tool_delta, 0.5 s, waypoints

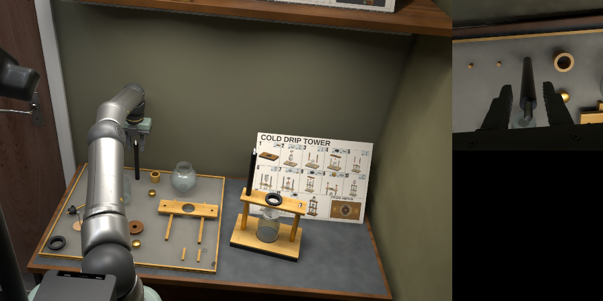R -253 971 1323, 1 100 0, 100 -1 -4, 35. Base. Camera 1910, 5 59 81, 100 -8 0

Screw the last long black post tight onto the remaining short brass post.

R500500512500500500500 B500500500
